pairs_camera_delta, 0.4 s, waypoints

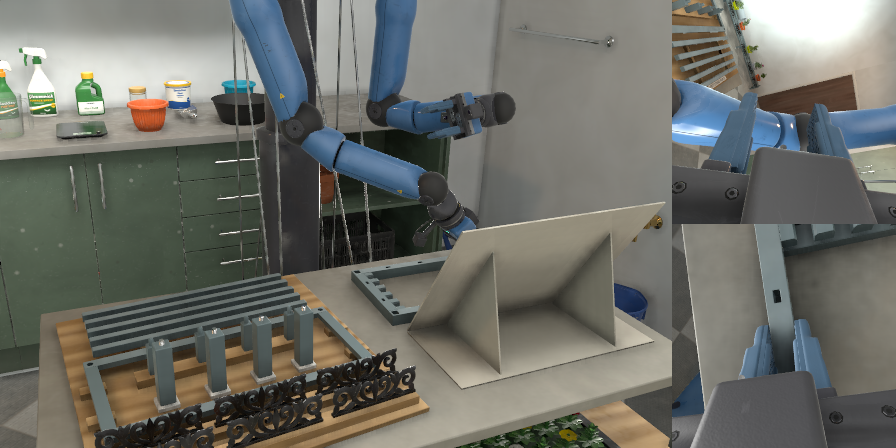R 331 71 1524, 56 66 50, 36 35 -86, 20. L 208 -221 1407, -80 23 -56, -27 -96 -1, 46. Base. Camera 1492, 2 -93 -37

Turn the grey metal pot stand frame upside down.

R: position x=-2 y=-19 z=-10 rotation rx=+5.5 ry=-0.9 rz=+2.3 grip=-20 | L: position x=+0 y=+0 z=+0 | base forward=+0 left=+0 turn_left=+0.0
